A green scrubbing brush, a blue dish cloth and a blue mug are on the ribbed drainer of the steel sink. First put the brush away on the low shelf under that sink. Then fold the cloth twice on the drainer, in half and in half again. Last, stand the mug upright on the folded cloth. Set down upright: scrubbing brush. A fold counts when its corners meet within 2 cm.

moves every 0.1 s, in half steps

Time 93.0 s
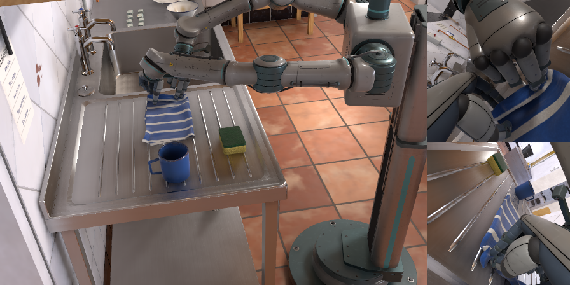C536 R451702600467594492511495401000t512540623i522549619m506552625r492528564l483531556e540638650 L430702597480598505515509402030t515475622i523430623m507429623r491468578l482468571e521656544

L500488498502500500500
L500476498504500502500
L500466496506500502500
L500462494506502500500e502496494
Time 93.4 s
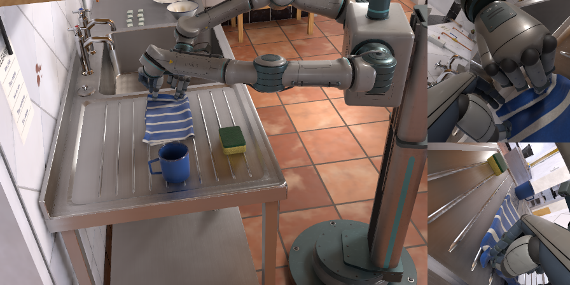C536 R451702600467594492511495401000t512540623i522549619m506552625r492528564l483531556e540638650 L430697596479597508515511402030t515475622i523430623m507429623r491468578l482468571e521654541

L500464496506502500500
L498478498506500500500
L498484500
L500494498
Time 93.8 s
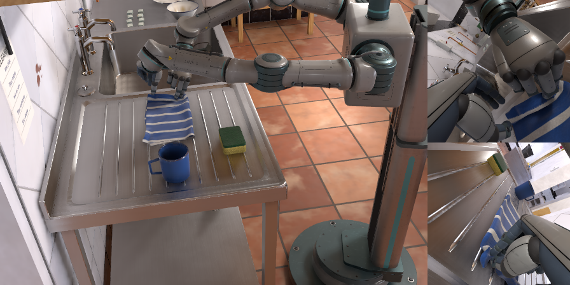C536 R451702600467594492511495401000t512540623i522549619m506552625r492528564l483531556e540638650 L430691596479597512514515402030t515475622i523430623m507429623r491468578l482468571e521654540

L500498500
hold
hold
L498498494500496500500t500502500i500498500m500499500
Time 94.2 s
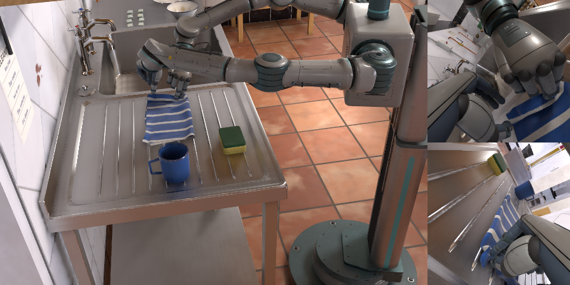C536 R451702600467594492511495401000t512540623i522549619m506552625r492528564l483531556e540638650 L430691596479597512515515402030t515475622i523430623m507429623r491468578l482468571e521653540

L498498486500492498500
L498496472500482496500
L497494464498474496500
L497494454498468494500
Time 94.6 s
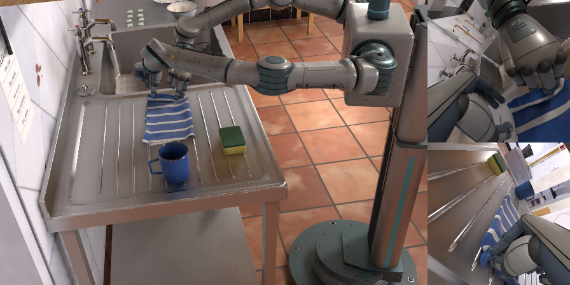C536 R451702600467594492511495401000t512540623i522549619m506552625r492528564l483531556e540638650 L430690589480598508530514405033t515477622i523428623m507428623r491468578l482468571e522651532

L497494448500464494500
L495494444500462494500
L495492444500462492500
L495494446500462492500
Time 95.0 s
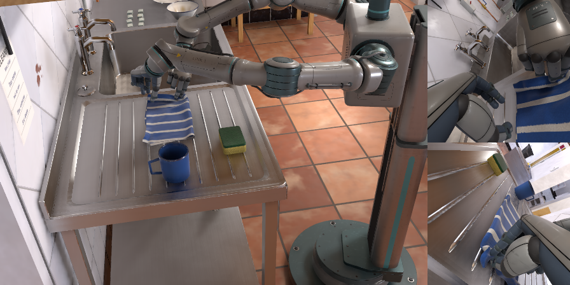C536 R451702600467594492511495401000t512540623i522549619m506552625r492528564l483531556e540638650 L429688577484599503556512418034t515477622i523428623m507428623r491468578l482468571e526646520

L497496448500462494500e515482464
L499500448500462494500
L499502448500462492500
L499504450500462492500
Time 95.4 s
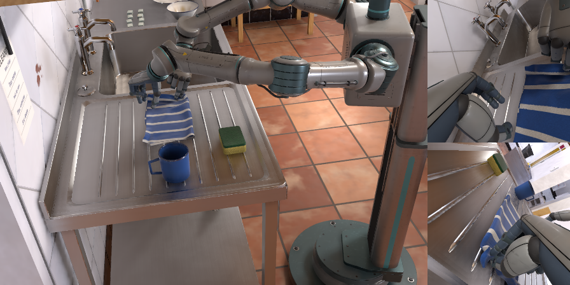C536 R451702600467594492511495401000t512540623i522549619m506552625r492528564l483531556e540638650 L429688566489599499577508437034t515477622i523428623m507428623r491468578l482468571e530642513

L499506452500464494500
L499506450502462494500
L501506450502462492500
L501506448502462492500
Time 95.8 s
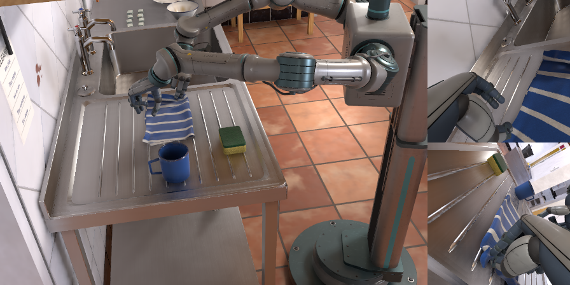C536 R451702600467594492511495401000t512540623i522549619m506552625r492528564l483531556e540638650 L430690555494600498592504461034t515477622i523428623m507428623r491468578l482468571e533637510

L499506448502462494500e510490488
L499508450502462494500
L501512454502464494500
L501514458502470496500
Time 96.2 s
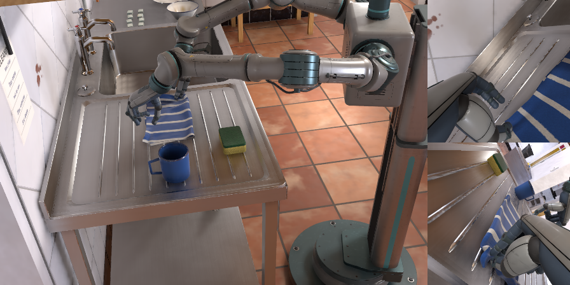C536 R451702600467594492511495401000t512540623i522549619m506552625r492528564l483531556e540638650 L430692544499600499599501488034t515477622i523428623m507428623r491468578l482468571e535635508

L499516466502474498500
L500516476502482498500
L500510488500490498500
L500506494
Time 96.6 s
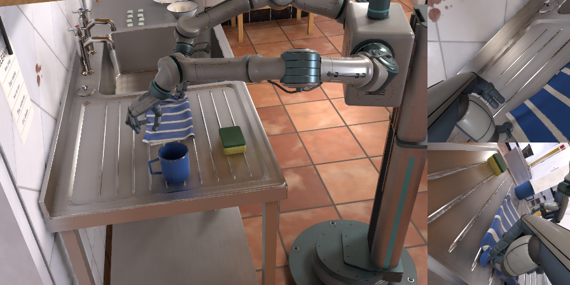C536 R451702600467594492511495401000t512540623i522549619m506552625r492528564l483531556e540638650 L431694539500600500600500500034t515477622i523428623m507428623r491468578l482468571e536634507

L500502498500498500500
hold
hold
L494508504500494498500t500496500i500503500m500503500
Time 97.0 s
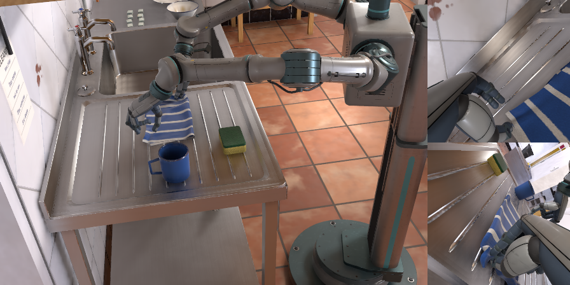C536 R451702600467594492511495401000t512540623i522549619m506552625r492528564l483531556e540638650 L431694539500600500600500501033t515477622i523428623m507428623r491468578l482468571e536634507

L488518506500486494500
L486530508500484494500i500503500m500503500
L488536506500486494500t500495499i500501500m500503499r500501499l501500499
L494530502500490496500t500499500i500501500m500501500l500499500
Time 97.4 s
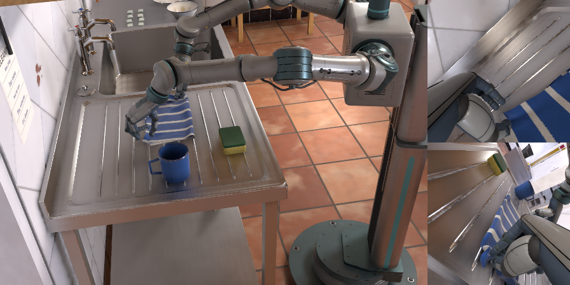C536 R451702600467594492511495401000t512540623i522549619m506552625r492528564l483531556e540638650 L428701541505600500599495512025t515471621i523431623m507433623r491469578l482468570e532636513

L498520500t500497499m500502499l501500500
L500510500t500502500m500499500l500500501
hold
Lt500502501
hold
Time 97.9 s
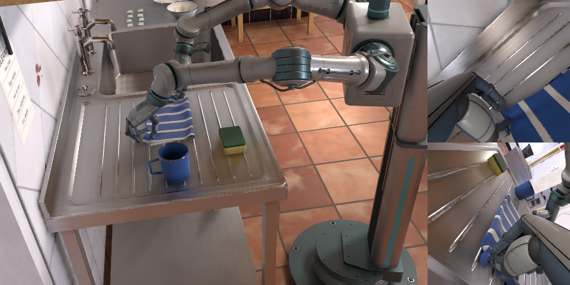C536 R451702600467594492511495401000t512540623i522549619m506552625r492528564l483531556e540638650 L428703541505600500599495513026t515473622i523432623m507432623r491469578l481468571e531636514

Ll501499500
L500502500
L500506500
L498508500
L498508500e500510496
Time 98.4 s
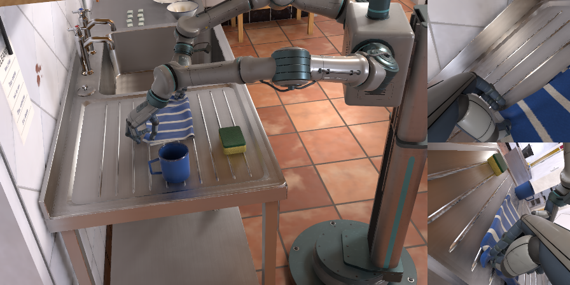C536 R451702600467594492511495401000t512540623i522549619m506552625r492528564l483531556e540638650 L428704541505600500599495513026t515473622i523432623m507432623r491469578l482468570e531637514

L500508500
R500500500 L500500500
hold
R498502500
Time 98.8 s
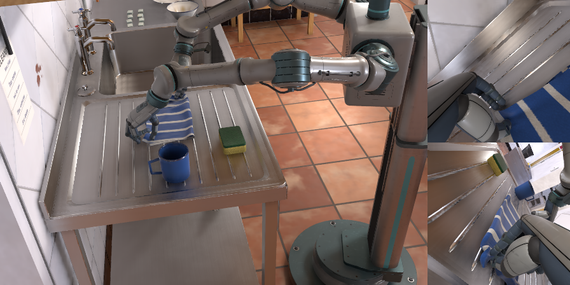C536 R451702600467594492511495401000t512540623i522549619m506552625r492528564l483531556e540638650 L428704541505600500599495513026t515473622i523432623m507432623r491469578l482468570e531638513

hold
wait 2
Rm497479488 Lt500499500i500499500m500501500
Rt506528486i499491496m498484491 L502502500500500502500t500495500i500503500m500505500
Rt506526487i499492496 L506500500
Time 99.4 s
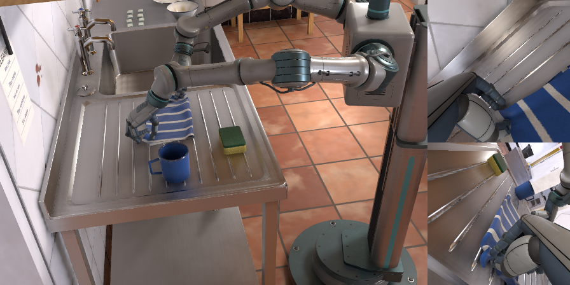C536 R451702600467594492511495401000t513540623i522549619m507552625r492528564l483531556e540638650 L428704541504600500599496513024t515471622i523432623m507433623r491469578l482468570e531637513

Rt506529485i498490495m497483490 L508500500500500502500t500495500m500505500
Rt506532483i497489495m497481489 L506502500t500495500i500504500m500505500
Rt505525488i498493497m498485492 L504500502500500502500t500496500m500505500
Rt505526487i496493497m497484491 L506500502t500496500i500504500m500505500
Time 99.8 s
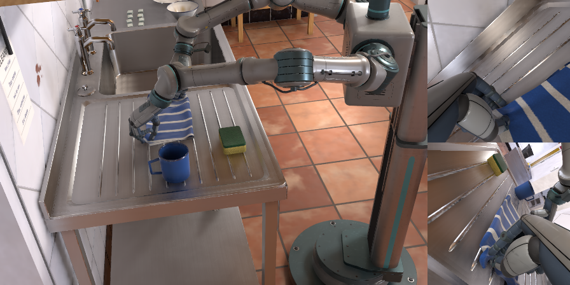C536 R451702600467594492511495401000t513540623i525548619m507552625r492528564l483531556e540638650 L430703541503600500599497513012t515465622i523437623m507440623r491469578l482468570e532636512

Rt506529485i495492496m498482490 L506502500500500502500t500496500i500504499m500505500
Rt505522491i498495498m499486493 L506500500t500496500i500504499m500505500
Rt505520492m499487494 L506500500500500502500t499496500m500505500
L504500500t499496500i501500500m500505500
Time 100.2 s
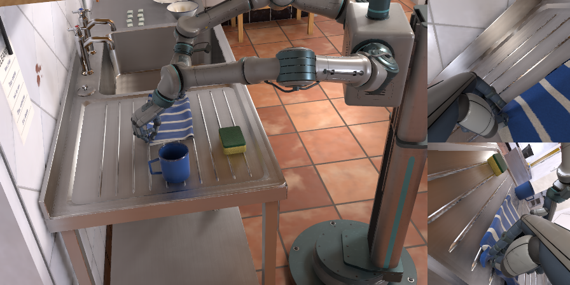C536 R451702600467594492511495401000t514540623i524549619m508552625r492528564l483531556e540638650 L431703541501600500599499513002t515460622i523441622m507446623r491469578l482468570e534635510

Rt504523489i498493497m496486492 Lt500496500i500499500m500505500
Rt504527487i497492496m496484491 Lt500495500m500506500
Rt505530485i496491496m495483490 Lt500493499
Rt505532482i496489495m495481489 Lt500496499i500498501m499503499
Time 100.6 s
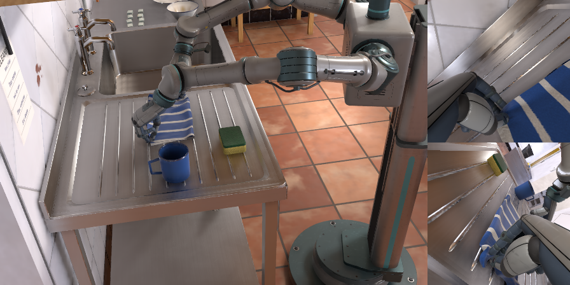C536 R451702600467594492511495401000t513541623i524549619m508552625r492528564l483531556e540638650 L431703541501600500599499513002t515460624i523441622m508447625r491469578l482468570e534635510

Rt505530484i496490495m496482490 Lt501484493i499501500m498511495r500500498l501500499
Rt505522490i500493497m497486493 Lt503473486i498508498m497517491r500501496l501501496
Lt505465479i498514495m497522487r500501496l502501496
Rt505526488i501491496m497486492 Lt503469481r500501496l502501496
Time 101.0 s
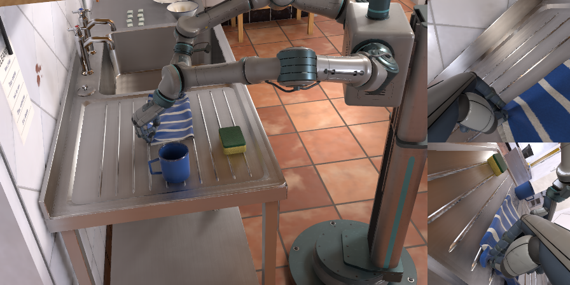C536 R451702600467594492511495401000t513539624i521549619m509552625r492528564l483531556e540638650 L431703541501600500599499513000t517456622i523442622m507448625r492470575l482469567e534635510

Rt505529486i499490496m496484491 Lr500501496l502500496
Rt505532483i498489495m496482490 Lr500501496l501501496
Rt506535481i497488494m497481489 Lr500501496l501501496
Rt506529486i496492497m498484491 Lr500501496l500501496
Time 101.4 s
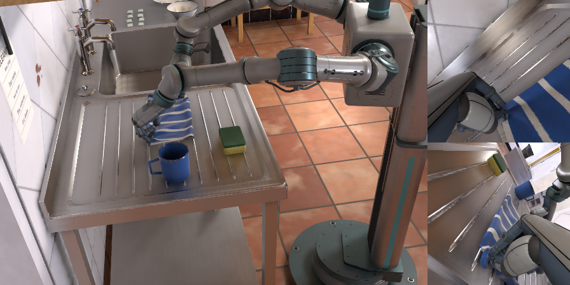C536 R451702600467594492511495401000t513540623i524547619m506551625r492528564l483531556e540638650 L431703541501600500599499513000t518455622i523442622m506449625r492471571l483470562e534635510

Rt505525488i497494497m499486492 Lr500501496
Rt504520491i500495498m499488494 L500498500r500501496l500500498
L502494502500500496500r500500496l501499498
L504490502500500492500
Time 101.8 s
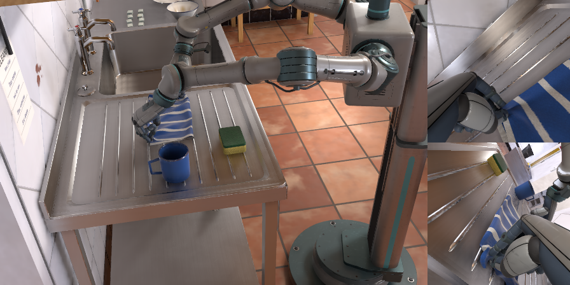C536 R451702600467594492511495401000t514540623i524548619m509551625r492528564l483531556e540638650 L432703541502600500599498513000t518455622i523442622m506449625r492472567l483470558e534635510

Rt504524489i498495498m496487493 L506482502502500488500r500500497
Rt504527487i497493497m496485492 L510480500502500484500r500500497
Rt505530485i497492496m496483491 L516484498502502480500
Rt506533483i496491496m496482490 L520490498504502478500r500499498
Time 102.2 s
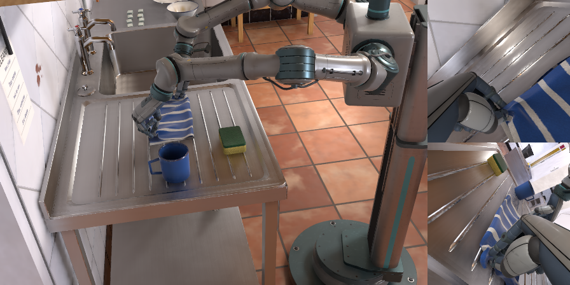C536 R451702600467594492511495401000t513540623i524547619m507551625r492528564l483531556e540638650 L435699541514599502598486513000t518455622i523442622m506449624r492472565l484469557e533634512

Rt505526488i497494497m498486492 L520492498504500480500
Rt504521491i498496498m499488494 L518494496502500484500
L514496498500500488500
Rt504522490 L508498498500500492500
